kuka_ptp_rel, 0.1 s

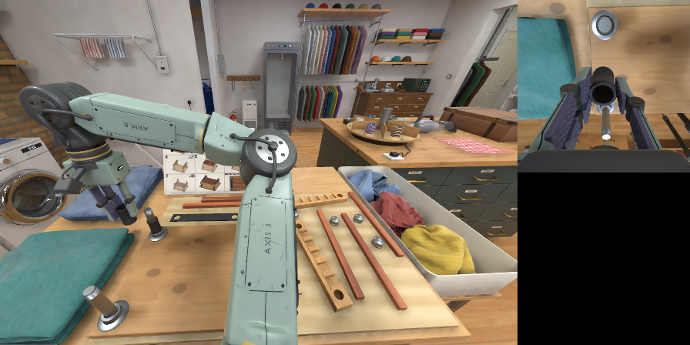R joints 31 118 -72 96 -60 103 -90, 646 191 207, 2 0 -100, -29 -96 0, 28. Torso joints 618. Base. Camera 241 -28 510, 81 -26 -52, -31 -95 0

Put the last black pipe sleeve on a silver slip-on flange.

PTP_REL {A1 0.10, A2 -0.21, A3 1.76, A4 3.96, A5 1.17, A6 -0.52, A7 4.24}
GRIP(0.0)
SET_torso({t1 2.7})
